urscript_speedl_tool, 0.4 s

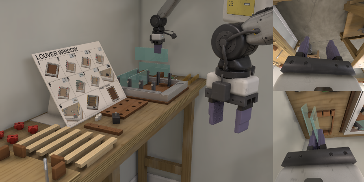R 126 289 1814, 0 100 1, -38 1 -93, 4. L 198 253 627, 0 100 -1, 66 -1 -75, 52. Base. Camera 453, 0 28 96, 100 0 0

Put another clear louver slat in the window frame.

speedl(in_tool([0.023, 0.096, -0.004, -0.01, 0.00, -0.57]), a=5) # right
rq_move(247) # right
speedl(in_tool([0.000, 0.000, 0.000, 0.00, 0.00, 0.00]), a=5) # left
rq_move(114) # left
set_base([0.000, 0.000, 0.000])
